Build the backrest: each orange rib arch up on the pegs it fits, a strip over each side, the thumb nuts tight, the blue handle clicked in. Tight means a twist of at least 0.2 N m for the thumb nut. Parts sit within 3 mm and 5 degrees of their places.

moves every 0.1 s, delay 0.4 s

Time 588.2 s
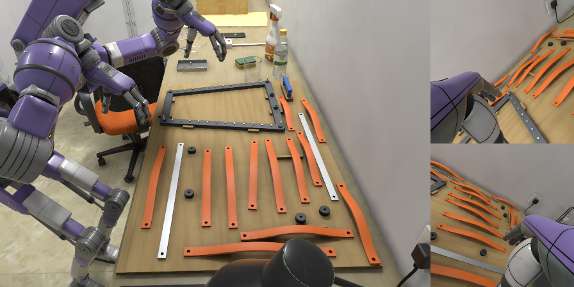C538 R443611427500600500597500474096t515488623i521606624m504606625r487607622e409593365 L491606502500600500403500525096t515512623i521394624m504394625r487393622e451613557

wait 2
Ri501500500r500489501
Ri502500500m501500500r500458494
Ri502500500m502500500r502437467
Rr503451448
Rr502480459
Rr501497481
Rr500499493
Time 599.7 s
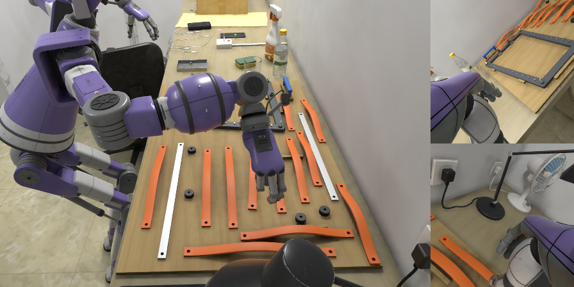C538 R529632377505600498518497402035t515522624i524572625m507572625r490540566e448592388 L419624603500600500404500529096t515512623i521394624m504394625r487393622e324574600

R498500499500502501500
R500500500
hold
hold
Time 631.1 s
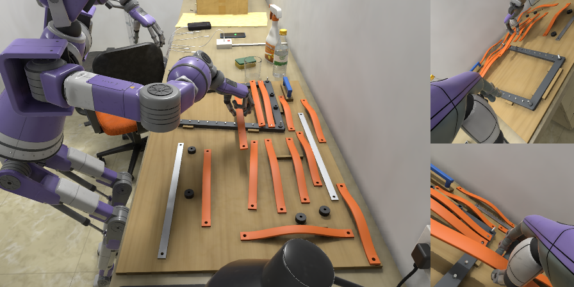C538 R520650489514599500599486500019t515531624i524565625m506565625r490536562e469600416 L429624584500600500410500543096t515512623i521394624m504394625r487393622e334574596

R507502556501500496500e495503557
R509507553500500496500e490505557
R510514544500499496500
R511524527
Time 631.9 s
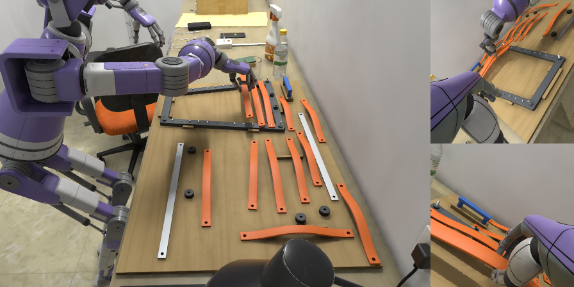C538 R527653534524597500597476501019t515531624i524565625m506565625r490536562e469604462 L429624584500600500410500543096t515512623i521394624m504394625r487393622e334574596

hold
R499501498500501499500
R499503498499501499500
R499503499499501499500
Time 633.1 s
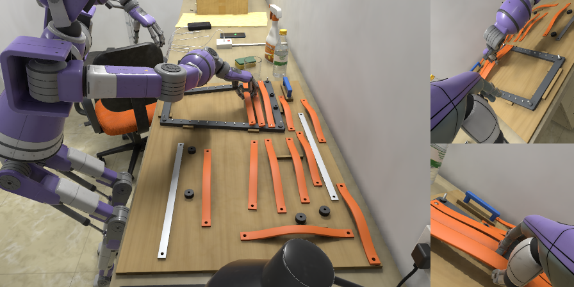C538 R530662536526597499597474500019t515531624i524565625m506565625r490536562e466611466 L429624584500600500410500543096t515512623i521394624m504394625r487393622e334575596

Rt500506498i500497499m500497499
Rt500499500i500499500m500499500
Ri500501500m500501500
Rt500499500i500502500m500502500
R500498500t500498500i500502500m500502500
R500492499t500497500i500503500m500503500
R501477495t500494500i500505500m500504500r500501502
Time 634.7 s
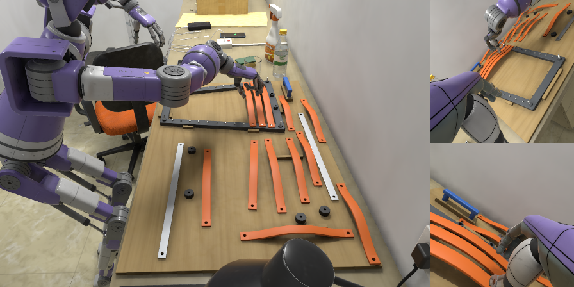C538 R532652519522598499598478500034t515522624i524571625m506571625r490540566e471606447 L429624584501600500410501543096t515512623i521394624m504394625r487393622e334574596

R510500440500500505500e490495455
R509500442500500504500
R510500441500501504500
R509501442500500505500
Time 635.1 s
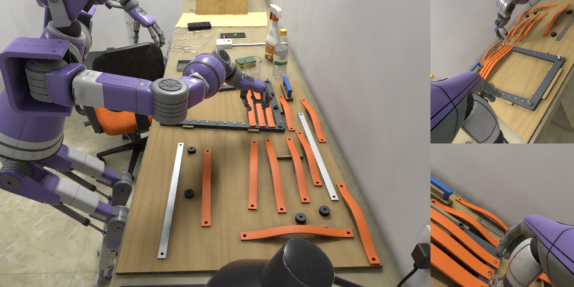C538 R535652495516599500599484500034t515522624i524571625m506572625r490540566e471604426 L429624584501600500410501543096t515512623i521394624m504394625r487393622e334575596

R510500440500500505500e485494467
R509501441500500505500e485494471
R509503444500501504500e485496475
R509508448500501504500e486501480
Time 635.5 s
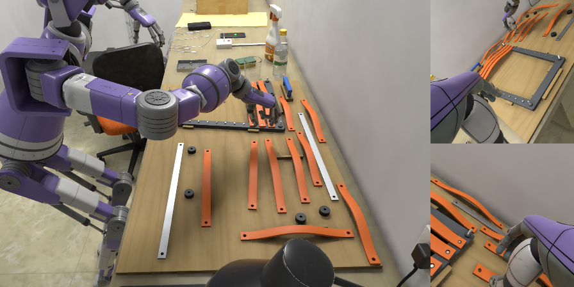C538 R539652471510600500600490499034t515522624i524571625m506572625r490540566e466603409 L429624584501600500410501543096t515512623i521394624m504394625r487393622e334575596

R506519466e493504490
R503526484500500501500e497507497
R500521496e499508500
hold
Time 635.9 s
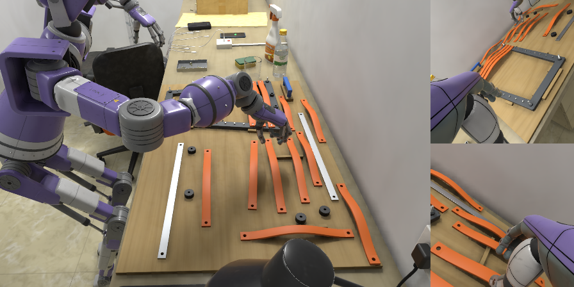C538 R542653446503600500600497499034t515522624i524571625m506572625r490540566e459601396 L429624584501600500410501543096t515512623i521394624m504394625r487393622e334574596

R500500500
hold
R500501500
R501508499
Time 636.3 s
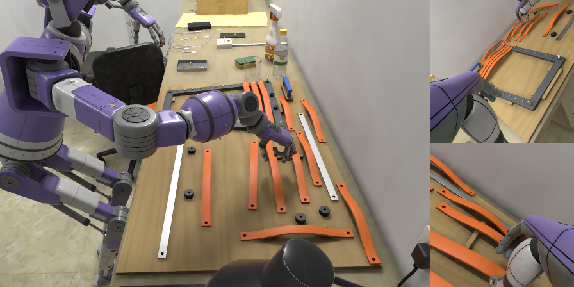C538 R543661437500600500600500499034t515522624i524571625m506572625r490540566e457604394 L429624584500600500410500543096t515512623i521394624m504394625r487393622e334575596

R501514499500501501500
R501516499
R501513499
R501508499
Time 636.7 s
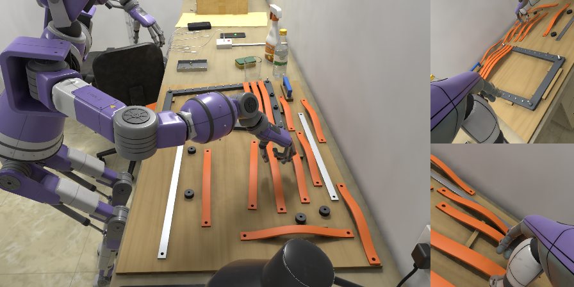C538 R543661437501600500600499499034t515522624i524571625m506572625r490540566e457604394 L429624584500600500410500543096t515512623i521394624m504394625r487393622e334575596

hold
hold
hold
Rt500504500i500496500m500495500
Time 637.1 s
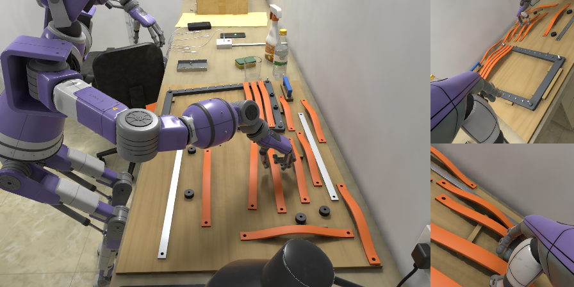C538 R544667437500600500600500498034t515522624i524571625m506572625r490540566e457606395 L429624584500600500410500543096t515512623i521394624m504394625r487393622e334575596

hold
Rt500504500i500496500m500495500
R500501500t500503500i500496500m500495500
Rt500503500i500496500m500495500
Rt500503500i500496500m500495500
Rt500499500i500495500m500500499
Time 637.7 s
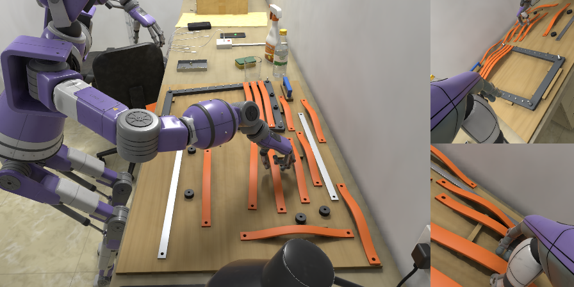C538 R544667437500600500600500498028t515525624i524568625m506568625r490540566e458607395 L429624584500600500410500543096t515512623i521394624m504394625r487393622e334575596

Ri500495500m500500499
Rt500505499i499499500m500496499r500501500
Rt501512498i499498499m500494499r500501498
Rt501514497i499497498m499494498r500498499
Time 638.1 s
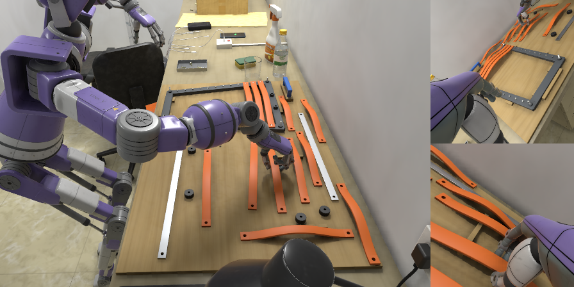C538 R544667437500600500600500498022t515527624i524564625m507563626r490540566e458607395 L429624584500600500410500543096t515512623i521394624m504394625r487393622e334575596

R500500500
Rt501511497m499493497r500498499
Rr500498499
Rr500498499
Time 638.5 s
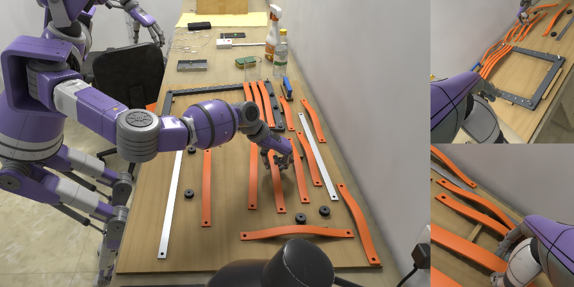C538 R544667437500600500600500498020t515527624i524562626m507562625r490540565e458607395 L429624584500600500410500543096t515512623i521394624m504394625r487393622e334575596

hold
hold
hold
hold
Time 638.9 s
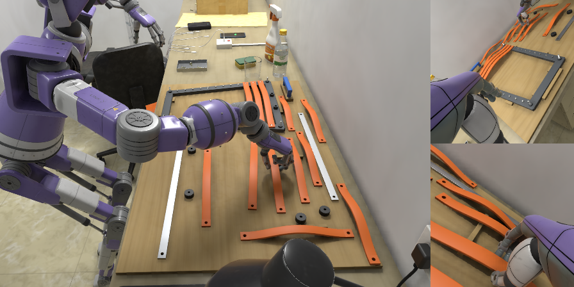C538 R544668437500600500600500498019t515528624i524563625m506562625r490537564e458607395 L429624584500600500410500543096t515512623i521394624m504394625r487393622e334575596

hold
R500496500
R500490500
R500474500
R499461503
R496459516500500499500
R491470532500499498500e507486507
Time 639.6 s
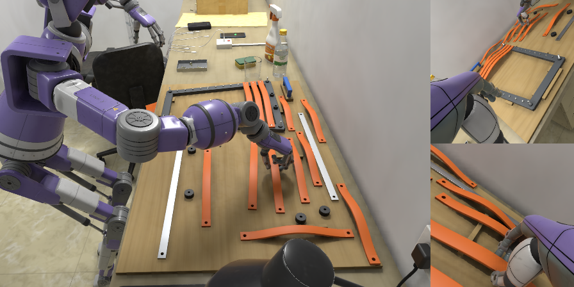C538 R544667437500600500600500498019t515528624i524563625m506562625r490536563e458607395 L429624584500600500410500543096t515512623i521394624m504394625r487393622e334575596

R488484546500499497500
R486494553500500496500
R485500557500499496500
R485500556500499496500
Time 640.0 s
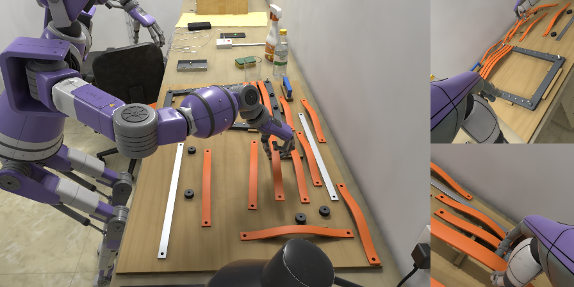C538 R543654439500600500600500498019t516528624i524563625m506562625r490536563e458602394 L429624584500600500410500543096t515512623i521394624m504394625r487393622e334575596

R485500556500499497500e514502530
R484500557500499496500e515501535
R485500556500499496500e513502536
R485501555500499496500e512504540
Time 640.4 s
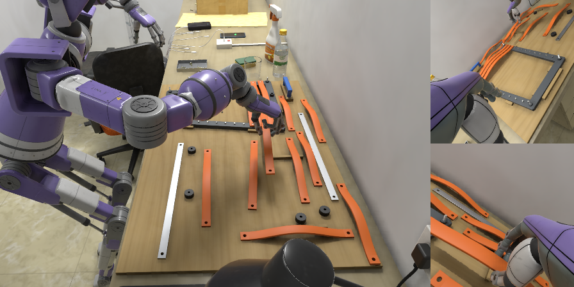C538 R538650460506600500600494499019t516528624i524563625m506562625r490536563e462601401 L429624584500600500410500543096t515512623i521394624m504394625r487393622e334575596

R485500555500499496500e510503542
R484500556500499496500e508503545
R485500556500499496500e506503548
R484500557500499496500e503503550
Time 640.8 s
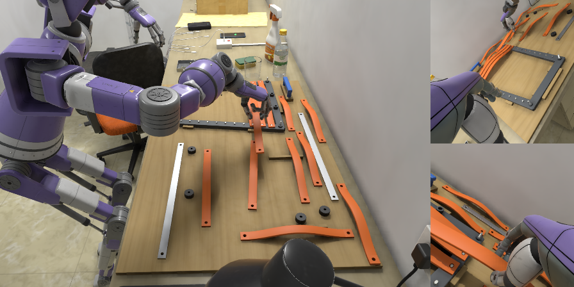C538 R532650483511599500599489500019t516528624i524563625m506562625r490536563e468603415 L429624584500600500410500543096t515512623i521394624m504394625r487393622e334575596

R485499556500500496500e499502549
R485500556501499496500e496502551
R487506552500499496500e492506548
R490513547500499496500e490508546
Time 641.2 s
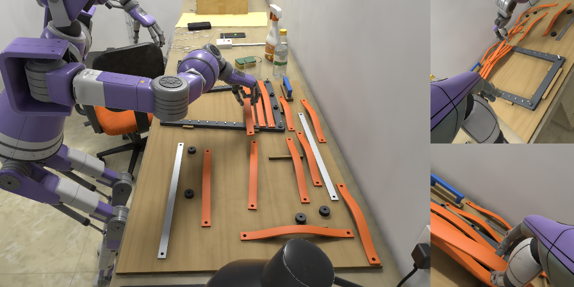C538 R527650506517599500599483502019t516528624i524563625m506562625r490536563e472604433 L429624584500600500410500543096t515512623i521394624m504394625r487393622e334574596

R499522528e491511530
R505527512e493513515
R506519501
R502508499
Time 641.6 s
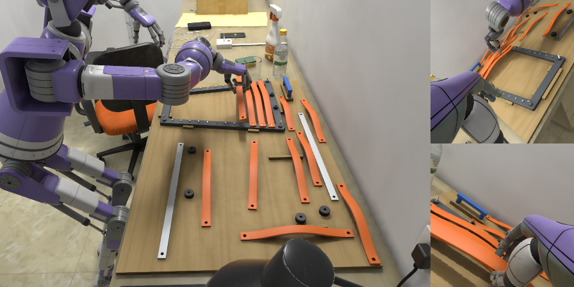C538 R521651529522597500597478503019t516528624i524563625m506562625r490536563e471605454 L429624584500600500410500543096t515512623i521394624m504394625r487393622e334574596

hold
hold
R501502498499499499500
R501505497
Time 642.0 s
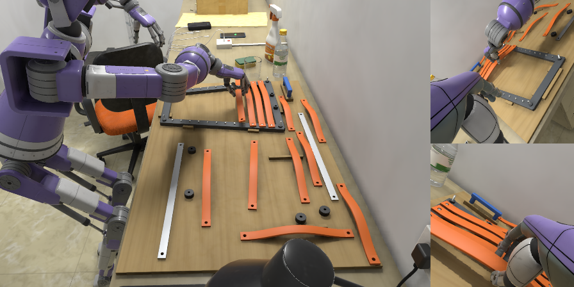C538 R522660537524597500597476503019t516528624i524563625m506562625r490536563e468610463 L429624584500600500410500543096t515512623i521394624m504394625r487393622e334575596

R501505498499499500500
hold
R500502500
R500503500
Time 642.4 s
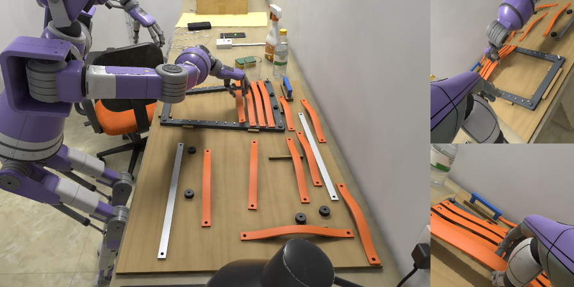C538 R522660536524597500597476503019t516528624i524563625m506562625r490536563e468610462 L429624584500600500410500543096t515512623i521394624m504394625r487393622e334575596

R500504500
R500504500
hold
hold
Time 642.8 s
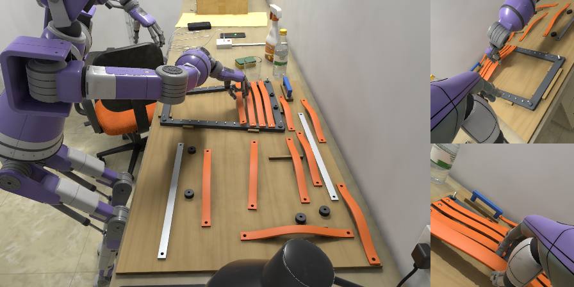C538 R523662536525597499597475505019t516528624i524563625m506562625r490536563e468611462 L429624584500600500410500543096t515512623i521394624m504394625r487393622e334575596

hold
Rt500505499i500498500m500497499r500499500
Rt500499500i500499500m500499500r500501500
Ri500501500m500501500r500501500
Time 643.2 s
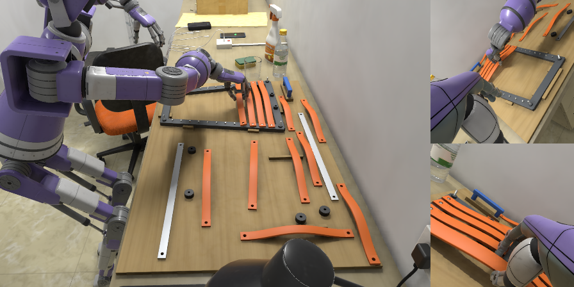C538 R523663536525597499597475504019t516528624i524563625m506562625r490536563e467611462 L429624584500600500410500543096t515512623i521394624m504394625r487393622e334575596

Rt500499500i500502500m500502500
R500498500t500498500i500503500m500502500r500499500
R500493500t500497500i500503500m500503500
R499478496t500495500i500506500m500507500r500501501
R497467489t500497500r500503502
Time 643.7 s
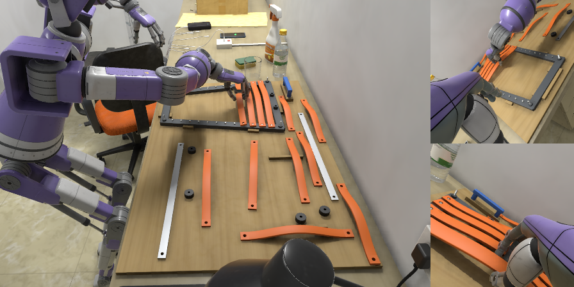C538 R523663536525597499597475504022t516526624i524564625m506563626r490537563e467611462 L429624584500600500410500543096t515512623i521394624m504394625r487393622e334575596

R494472473500500501500r500503502e511484470
R490487457500501503500r500502501e510491456
R487497448500501504500t499500500e507497446
R486499447500501504500r500501501e504497447
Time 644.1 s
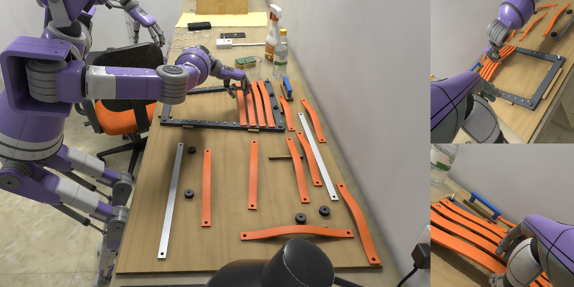C538 R522660535525597499597475505029t516524624i524568625m506567626r490536564e468610461 L429624584500600500410500543096t515512623i521394624m504394625r487393622e334575596

R486501447499500504500
R487500447499501504500
R487501446500501505500
R487501446500501505500e488498447
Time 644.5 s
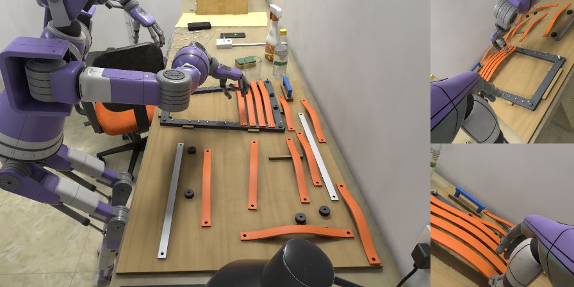C538 R517652517522598500598478504034t515522624i524571625m506572626r490539565e472606444 L429624584501600500410501543096t515512623i521394624m504394625r487393622e334574596

R487501447500501504500e485495449
R486501447500501504500e481494450
R486501447500500504500e477495450
R487501448500500504500e474493453
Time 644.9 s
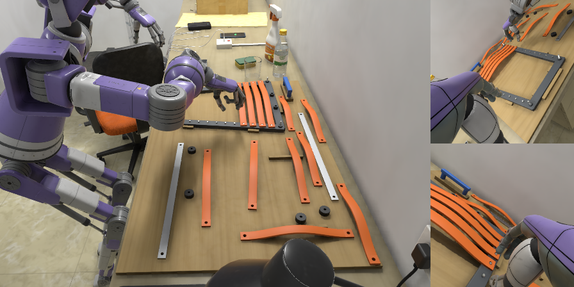C538 R511652496517599500599483503034t515522624i524571625m506572626r490540566e470606423 L429624584501600500410501543096t515512623i521394624m504394625r487393622e334575596

R487500447500501504500
R487500447500501504500
R487501447500501504500
R487500448500501504500
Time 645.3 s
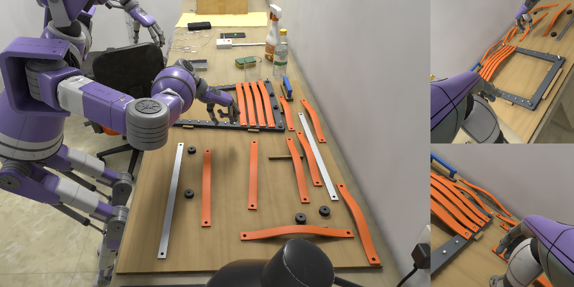C538 R505652474512599500599488502034t515522624i524571625m506572626r490540566e462604402 L429624584500600500410501543096t515512623i521394624m504394625r487393622e334574596

R487500446500501504500
R487501448500500504500
R487504449500500504500
R488509455500500503500
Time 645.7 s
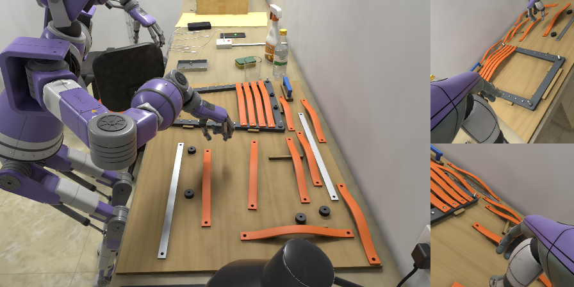C538 R499652452507600500600493501034t515522624i524571625m506572626r490540566e448601383 L429624584501600500410501543096t515512623i521394624m504394625r487393622e334575596

R493519470500501502500
R497525487
R500519497
hold
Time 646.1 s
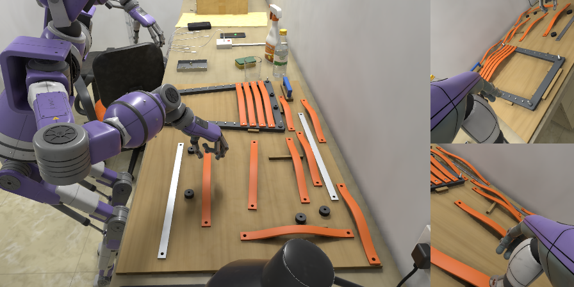C538 R493653431501600501600499501034t515522624i524571625m506572626r490540566e428598369 L429624584501600500410501543096t515512623i521394624m504394625r487393622e334575596

hold
hold
R500508500
R500516500
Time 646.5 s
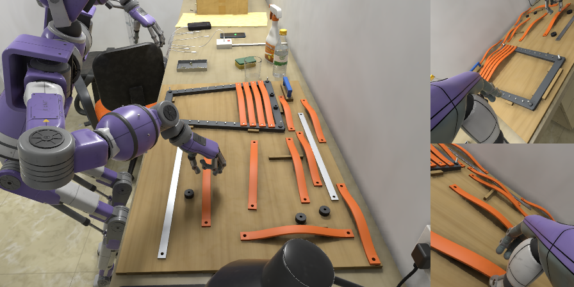C538 R492661426500600501600500500034t515522624i524571625m506572626r490540566e422598366 L429624584500600500410500543096t515512623i521394624m504394625r487393622e334575596

R500518499
R501514499499500500500
R500508500
hold
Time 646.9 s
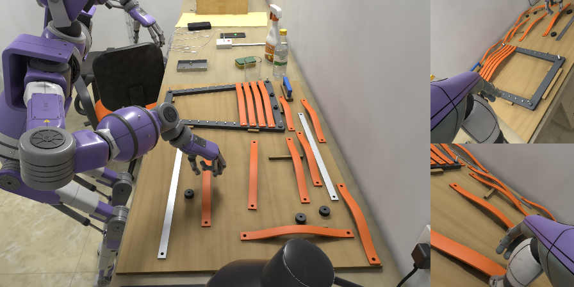C538 R492663426500600501600500500034t515522624i524571625m506572626r490540566e422598366 L429624584500600500410500543096t515512623i521394624m504394625r487393622e334575596

hold
hold
R501500499t500504500i500495500m500494500
hold
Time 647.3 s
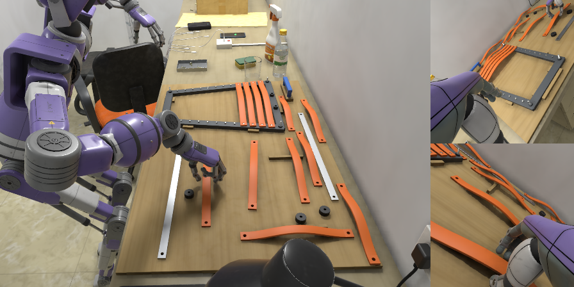C538 R492668426500600500600500500034t515522624i524571625m506572626r490540566e423600367 L429624584500600500410500543096t515512623i521394624m504394625r487393622e334575596

Rt500504500i500495500m500494499
Rt500504500i500495500m500494499
Ri500495500m500495500
R500499500t500501500i500495500m501500500
Ri500499500m500499500
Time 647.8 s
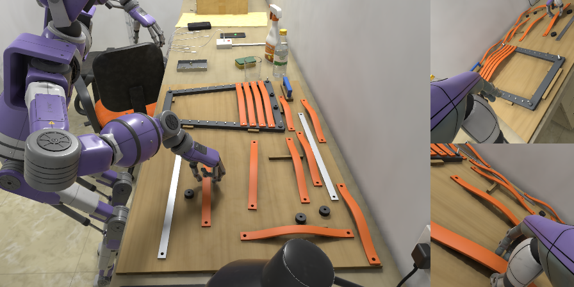C538 R492668425500600500600500500026t515525624i524567625m506566626r490540566e423600367 L429624584500600500410500543096t515512623i521394624m504394625r487393622e334575596

Rt501506499i499498499m500497499r500500499
Rt501511497i499496498m500495498r500500497
Rt501514496i499494498m500494497
Rr500498499
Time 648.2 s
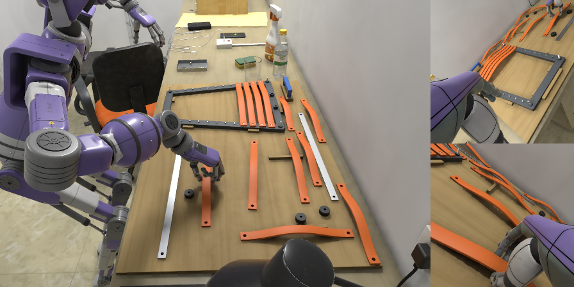C538 R492668425500600500600500500022t515526624i524563626m506563626r490540566e423600367 L429624584500600500410500543096t515512623i521394624m504394625r487393622e334575596

Rt501512497r500498499
Rr500498499
Ri499493498r500498499
hold
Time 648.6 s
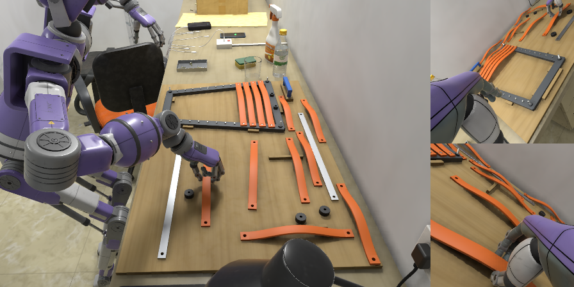C538 R492668425500600500600500500019t515528624i524563625m507563625r490540564e423600367 L429624584500600500410500543096t515512623i521394624m504394625r487393622e334575596

Rr500498500
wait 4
R500496500
R500490500
R500475500
R501462503
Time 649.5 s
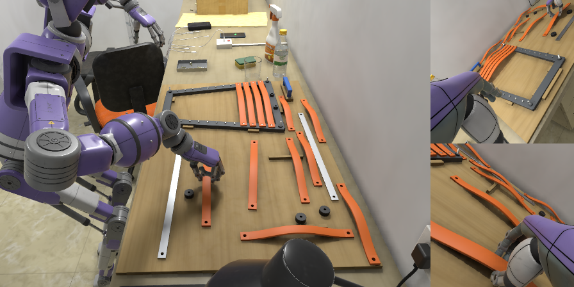C538 R492668425500600500600500500019t515528624i524562625m507563625r490535563e423600367 L429624584500600500410500543096t515512623i521394624m504394625r487393622e334575596

R502460516500500499500e509493503
R504469532500500498500e526495511
R507483546500500498500e541502520
R508494554500500497500e549506528
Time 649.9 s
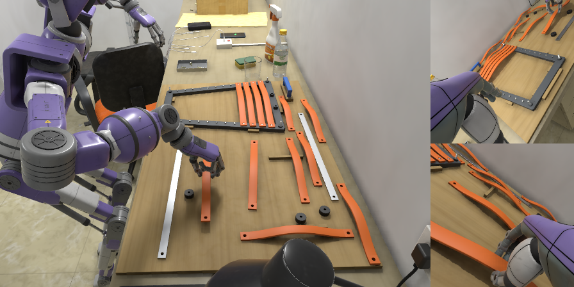C538 R492661425500600500600500500019t515528624i524562625m507563625r490535563e422598367 L429624584500600500410500543096t515512623i521394624m504394625r487393622e334575596

R508500556500500497500
R508500556500499496500
R508500557500499496500
R508501557500500496500
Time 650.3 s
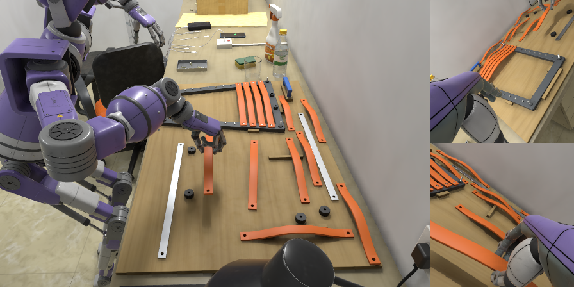C538 R495650440503600500600497500019t515528624i524562625m507563625r490535563e431597370 L429624584500600500410500543096t515512623i521394624m504394625r487393622e334575596

R508501557500500496500e537507550
R508500556500499496500e532503552
R508499557500499496500e527505552
R508500557501500496500e523505556
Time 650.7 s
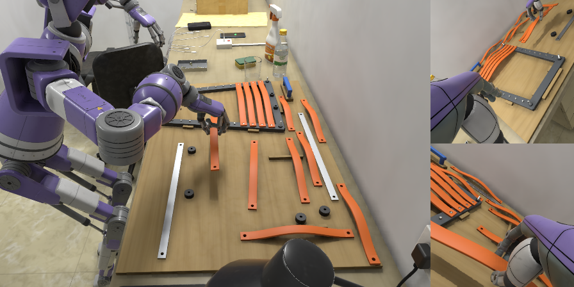C538 R498650463508600500600492500019t515528624i524562625m507563625r490535563e451601386 L429624584500600500410500543096t515512623i521394624m504394625r487393622e334575596

R507500556501500496500
R507500556500500496500
R508500556500499496500
R508500556501499496500e505500554
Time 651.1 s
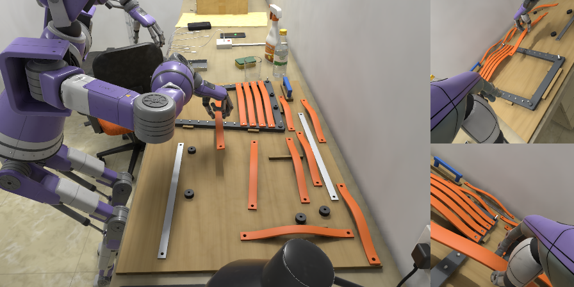C538 R502650483513599499599487501019t515528624i524562625m507563625r490535563e465603407 L429624584500600500410500543096t515512623i521394624m504394625r487393622e334574596

R508500556501499496500e501499554
R508501555501500496500e497500554
R509507553500500496500e492505552
R510513544e490507545
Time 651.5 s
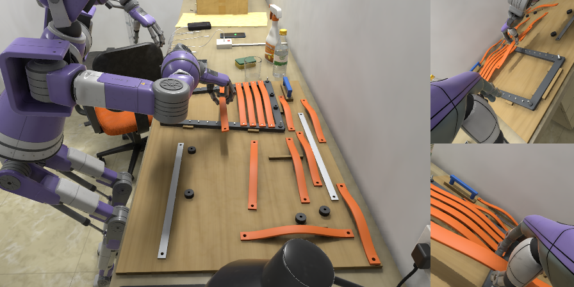C538 R506650510518598499598482501019t515528624i524562625m507563625r490535563e471606431 L429624584500600500410500543096t515512623i521394624m504394625r487393622e334575596

R511522527501499498500e491512528
R510528510e495512511
R507521500e498509502
R503508499500500499500e499505500
